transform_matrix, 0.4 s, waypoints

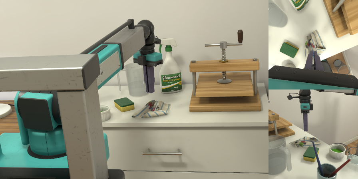R 759 -156 927, 0 0 -100, -56 -83 0, 6. Camera -1041 -493 1565, 92 21 -33, 19 -98 -9
matrix: 0.829 -0.560 -0.001 0.759 -0.560 -0.829 -0.001 -0.156 0.000 0.001 -1.000 0.927; gripper: 0.006

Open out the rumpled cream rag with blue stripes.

matrix: 0.457 -0.889 -0.002 0.768 -0.889 -0.457 0.001 -0.192 -0.002 0.001 -1.000 0.900; gripper: 0.008
